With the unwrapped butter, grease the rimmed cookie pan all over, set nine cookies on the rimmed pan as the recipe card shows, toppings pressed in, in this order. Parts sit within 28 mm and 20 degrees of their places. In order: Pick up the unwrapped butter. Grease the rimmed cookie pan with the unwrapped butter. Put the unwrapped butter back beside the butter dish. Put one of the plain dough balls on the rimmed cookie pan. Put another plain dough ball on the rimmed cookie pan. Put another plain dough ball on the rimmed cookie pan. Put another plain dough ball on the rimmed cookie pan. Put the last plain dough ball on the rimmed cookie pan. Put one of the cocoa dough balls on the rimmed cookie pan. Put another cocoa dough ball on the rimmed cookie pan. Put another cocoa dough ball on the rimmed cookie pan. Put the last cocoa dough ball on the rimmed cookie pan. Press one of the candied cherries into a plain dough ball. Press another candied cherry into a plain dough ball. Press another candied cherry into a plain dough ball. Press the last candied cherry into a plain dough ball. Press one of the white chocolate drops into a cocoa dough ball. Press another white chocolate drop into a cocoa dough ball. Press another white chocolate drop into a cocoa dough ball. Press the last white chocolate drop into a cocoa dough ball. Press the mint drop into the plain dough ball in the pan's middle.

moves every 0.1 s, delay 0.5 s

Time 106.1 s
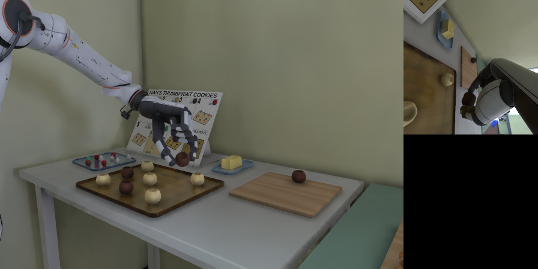C511 R483562473530581449592489536022t522537677i522595678m509564589r486560580l469559573e411480391

R488516525485491497500
R491522521489493497500
R493528516
R496528510
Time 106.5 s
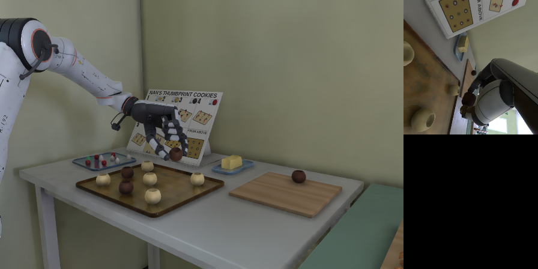C511 R477563489542565437586493551022t522537677i522595678m509564589r486560580l469559573e410489410

R498524503
R500517499
R500510498r500501499
R501504499t500505499i500496499
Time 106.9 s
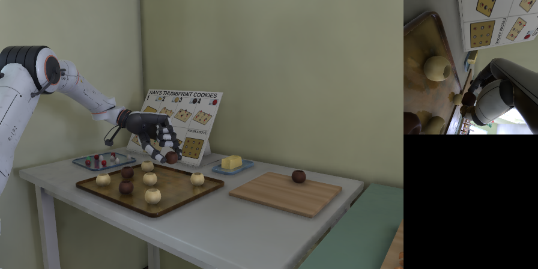C511 R473570500552550431580501561022t522537677i522595678m509564589r486560580l469559573e407501423

Rt500499500i500501500r500499500
R500500499r500499500
R500499499t500498500i500501500
Rt500498500i500502500
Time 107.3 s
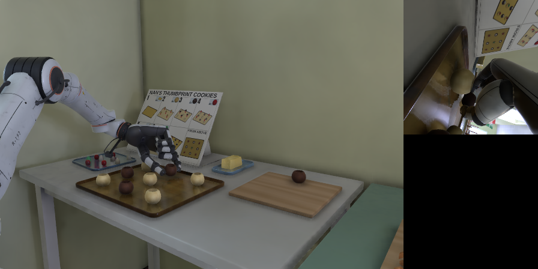C511 R472580502553550431580500561022t522537677i522595678m509564589r486560580l469559573e407507428

Rt500497500i500503500
Rt500493500i500507500m500498507r500498503l500498505
Rt500494500m500499508r500498509
Ri500505500m500499508r500500507l501497505
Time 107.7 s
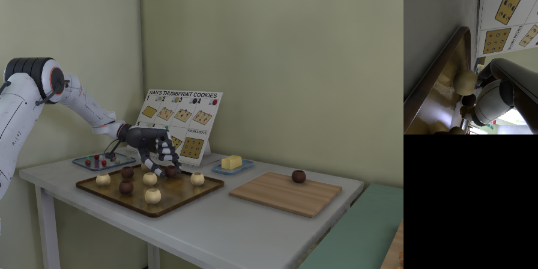C511 R472581502552550431579500561024t522535677i522596678m509564589r486560580l469559573e407507428

R500499498m500500509r500499505l501499506
Rm500499508r500500503l501499506
R500498498m500499506r500500503
Rm500500503r500500503
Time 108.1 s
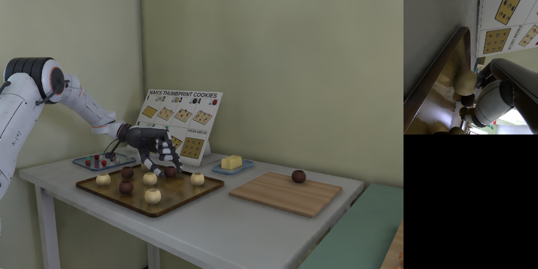C511 R472581502553550431579500561031t521530677i522601678m509563592r486558582l469558575e407507428

Rr500500503l500500502
R501498499r500500503
R501494499r500500502
R501489498
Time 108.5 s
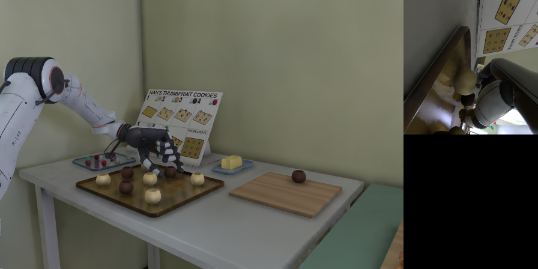C511 R472581502553550431579500561034t521528677i522605678m509562603r486557589l470556582e407507428

R501481498
R505475498
R514470496503500502500
R525470493506500505500
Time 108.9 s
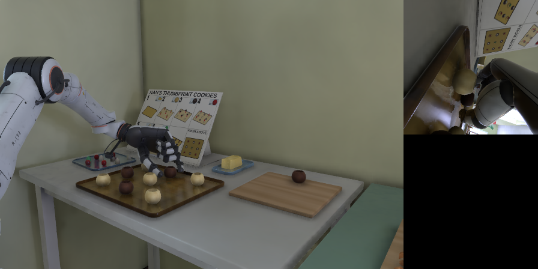C511 R472581502553550431579500561035t521528677i522605678m509562605r486558593l469556585e407506428

R539475489510500507500
R548483486513501509500
R551491485514501510500
R553495486514500510500
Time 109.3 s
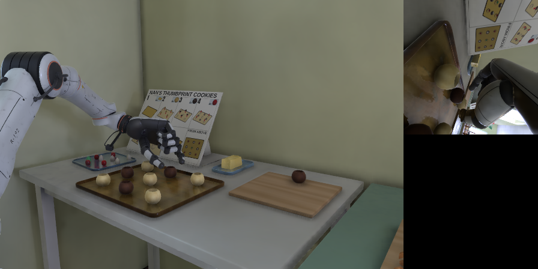C511 R474572502552551432579500561035t521528677i522605678m509562605r486557593l469556585e407504426

R554497486514500509500
R554497486515500509500
R554496486515500509500
R554496486515500509500
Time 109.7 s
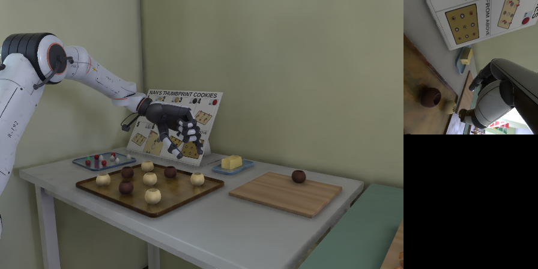C511 R491564498545566440580500560035t521528677i522605678m509562605r486557593l469556585e414495417

R554496486515500509500
R557497486515500509500
R557498485515500509500
R557499484515500509500
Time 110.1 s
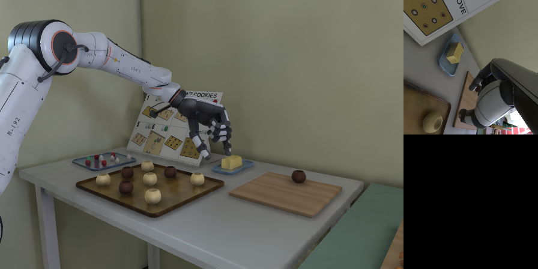C511 R513564493533582454580501560035t521528677i522605678m509562605r486557593l469556585e423491408

R556499484515500508500
R554501485514501507500
R550504487513501507500
R543508489512500507500
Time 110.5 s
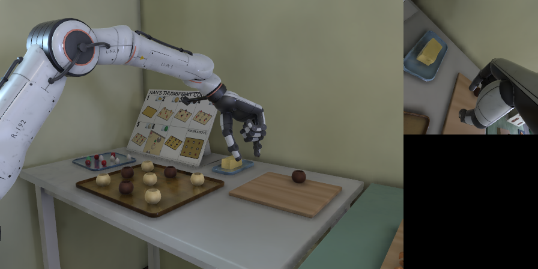C511 R536563489520594471581501559035t521528677i522605678m509562605r486557593l469556585e434491402

R528513492509500505500
R513514495505501502500
R504508499
R501503500501500500500
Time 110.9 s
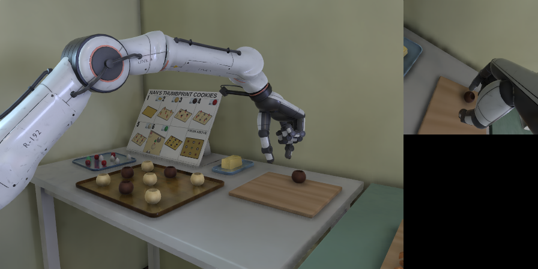C511 R560564483507599489581500559035t521528677i522605678m509562605r486557593l469556585e449499400

hold
hold
hold
hold
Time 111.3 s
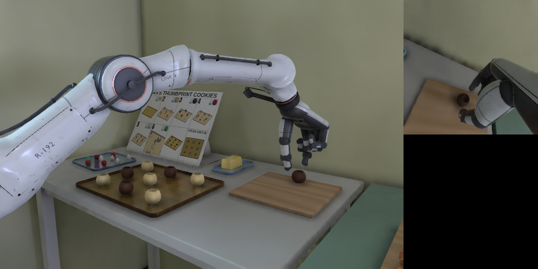C511 R570569481500600500581500559035t521528677i522605678m509562605r486557593l469556585e460507399

R498499500
hold
R498499500
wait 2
R500500500
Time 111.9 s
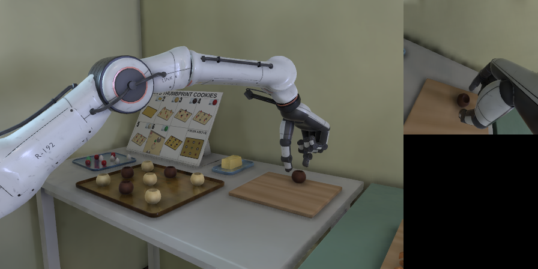C511 R570569481500600500581500559035t521528677i522605678m509562605r486557593l469556585e461508399

R502508501
R505517501t500503500i500498500
R504520500t500505500i500496500
R502516500t500505500
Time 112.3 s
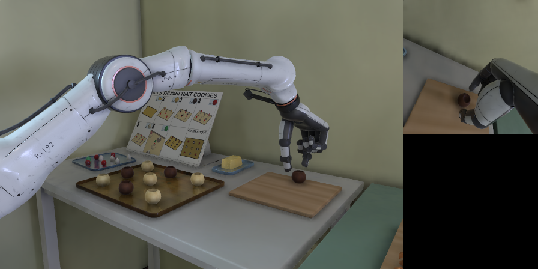C511 R570570482500600500581500559035t521528677i522605678m509562605r486557593l469556585e460507399

R500510500t500505500i500496500
R499504499t500504500i500496500
R499500499t500504500
Rt500504500i500496500
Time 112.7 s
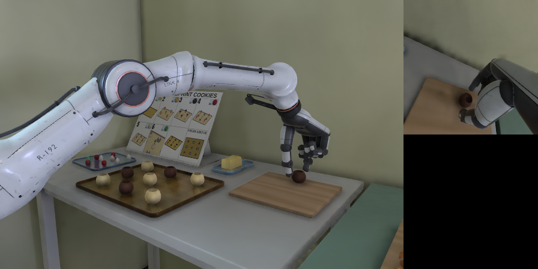C511 R571575482500600500581500559033t521529677i522604678m509562605r486557593l469556585e462509399

Rt499504500i499496500
Rt499504500i499496500
Rt499500500i499500500
Rt501504499i501496499m500500499r500500499l501500499
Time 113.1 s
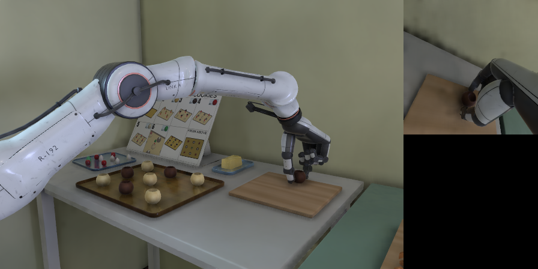C511 R571579482500600500581500559025t522535677i522600678m509562605r486557593l469556585e462510400

R499498499t501508498i501492498m500500496r500500496l501500496
R497489499t501511497i501489497m500499495
R494478499i501490498m500500495r500500496l501501496
R482471496t501510498i501490498m500500495r500500496l501501496
R469473493m500500496r500500496
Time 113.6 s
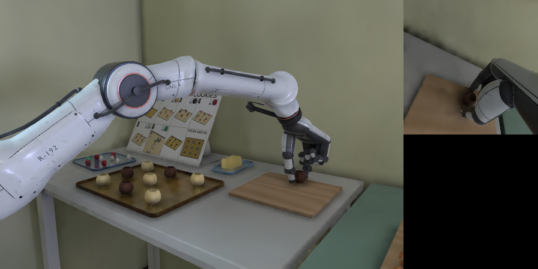C511 R572579482500600500581500559020t521538677i521597678m509562605r486557593l469556585e462510400

R458480493m500500496r500501496l500501497
R452490493500499500500m500500496r499501496l500501497
R449497491
R448498489m500500496r499501496l500501497
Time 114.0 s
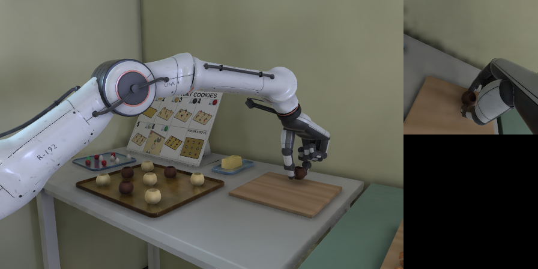C511 R571574482500600500581500559018t521539676i521596677m509562600r486557589l470556581e461509399

R448499490499499501500
R448499491m500501497l500501497
R449499491m500502498r500502498l500501498
R448500490499499502500
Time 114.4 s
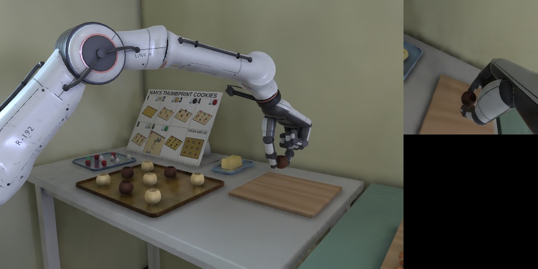C511 R554566479501600501581498559018t522539676i521596678m509562595r486558584l470557577e447493392

R449500490
R449500491499499501500
R449499491499499501500
R449500491
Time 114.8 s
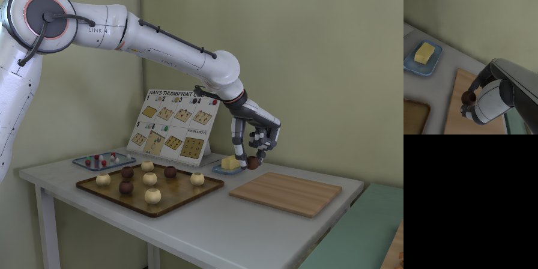C511 R532566475502600501580498560019t522539676i521596678m509562591r486559581l469559574e431481383

R449503491499499502500
R452508492
R461518494
R472526496499499501500
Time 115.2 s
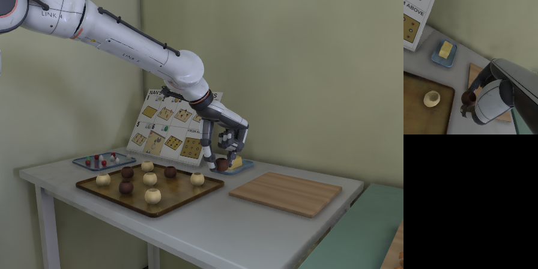C511 R510566471502600501580498560019t522539676i521596678m509564590r486560580l469559572e416475373

R484526498
R494520499
R498514499
R500509499t500508498i501492498r500501500
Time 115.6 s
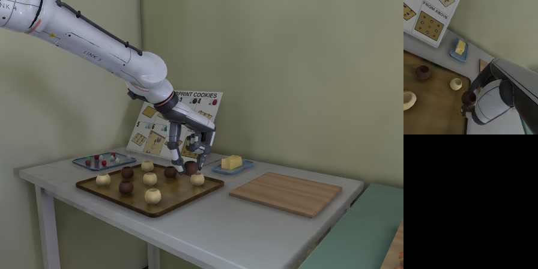C511 R488568467502600501579498561019t522539676i521596678m509564590r486560580l469559572e405473362

R501504500t500503500i500497500
R500502500t500499500i500501500r500499500
R500500499t500499500r500499500
Rt500498500i500502500
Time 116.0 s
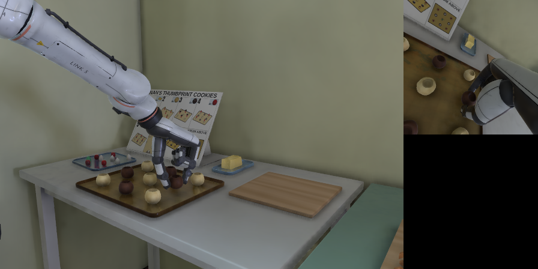C511 R480578466502600500579499562019t522539676i521596678m509564590r486560580l469559572e404473361

Rt500498500i500502500
Rt500493500i500506500m500499502r500500502l500499502
Rt500491500i500508500m500499508r500499502
Ri500505500m500497511r500498508l501497507
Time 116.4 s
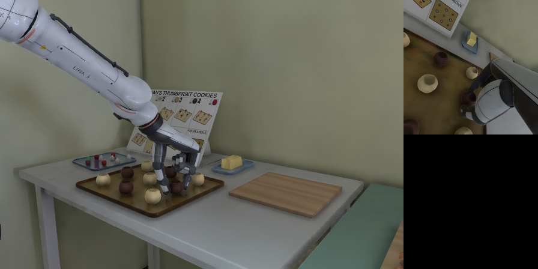C511 R480581466501600500579499562021t521538677i521597678m509564590r486561580l469559572e405473362

R500500499m499498510r500498506l501499504
Rm499500507l501498508
R501500499m500501505r500500503l501499506
Rr500500503
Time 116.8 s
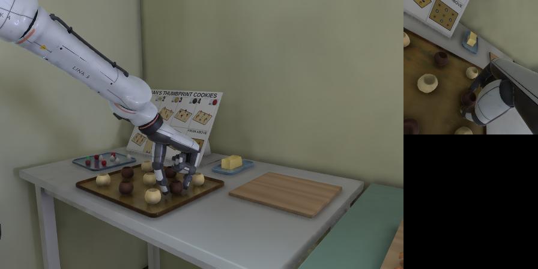C511 R480581466501600500579499562025t521535677i521600678m509564590r486560580l469559572e405473362

Rm500500502r500500503
Rr500500503l500500501
R499494500r500500503
R498484501r500500503
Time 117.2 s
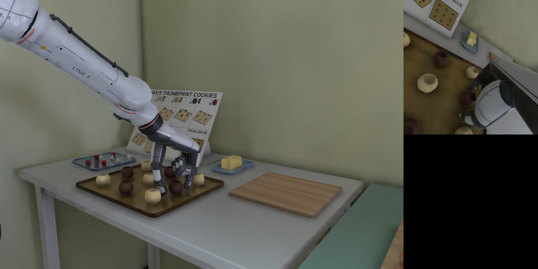C511 R480581465501600500579499562034t521528677i521605678m509561602r486557587l469557579e405473362

R491477508500498500500
R481476517500495500500
R472484525500493501500t500506500i500495500
R466492531500492501500t500512500i500489500
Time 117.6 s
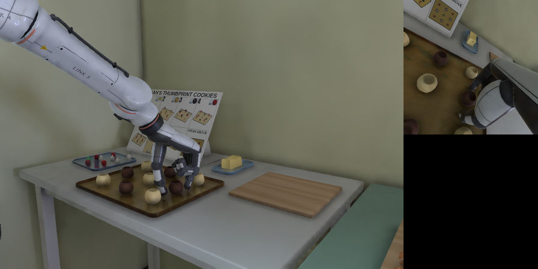C511 R480581465501600500579499562034t521528677i521605678m509562605r486557591l470556584e405473363

R464499534500491500500i500489500
R462501534500491501500t500502500i500498500
R462501533501491501500t501505499i501494499m500500497r499500498l501500498
R461502533501491501500t500499500i500499500m500500501r499500500l501500500
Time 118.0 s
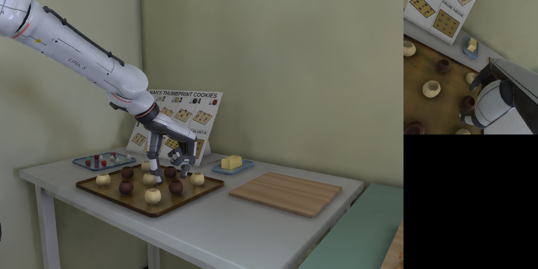C511 R476573469501600500577499564034t521528677i521605678m509562605r486557594l469556584e404473360

R460502534501491501500t500504499i500495499m500500499r500500499
R461502536501491501500t500506499i500493499m500500497r500501497l500501498
R462502536501491501500t500499500i500501500m500501501r500500501l500500501
R464501535501491501500t500502500i500499500m500500501r500500501l501500500
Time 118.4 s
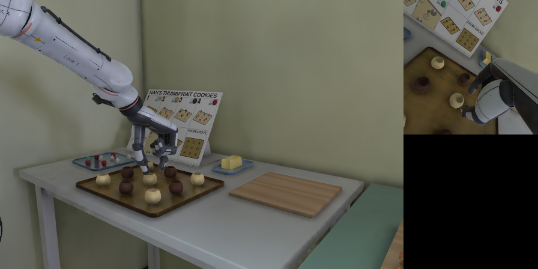C511 R460571484501600500568499573019t521538677i521596678m509562605r486557594l469556584e405473365

R464501535501491501500t499497501i499503501m500500503r500499503l501499502
R464501534501492501500t500502500i500497500r500499500
R464500533502492501500t500506499i500493499m500500497r500500496l500500497
R463499533502491501500t500499500i499500500m500501501r500501500l500500501
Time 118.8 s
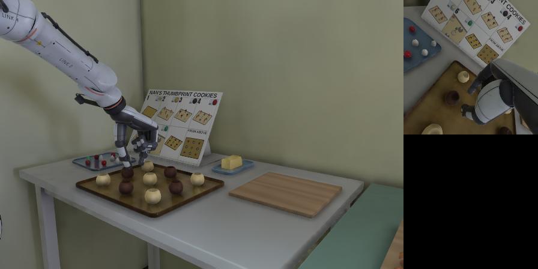C511 R443572499501600500557499582014t522541676i522592677m509561603r486557592l470556583e406474374

R464500531501491501500r500500501l500500501
R469501528501492501500
R476501523502494501500r500500501
R483500516502496501500
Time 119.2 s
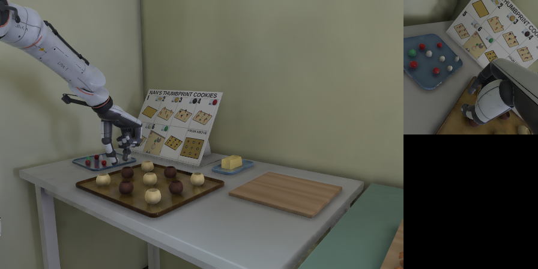C511 R427573515502600499546500589014t521541676i522592678m509561605r486557594l470555584e405477385

R489500510501497501500
hold
R500499500501500501500
hold
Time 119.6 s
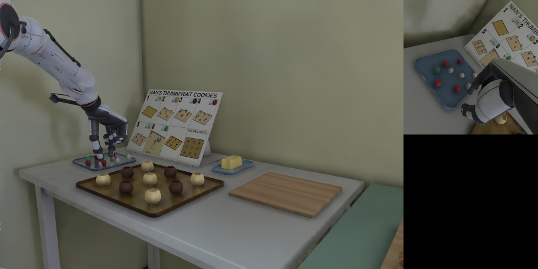C511 R411574528502600499534500594015t521541676i521592678m509562605r486557593l470555585e403481396

hold
hold
hold
R501498498
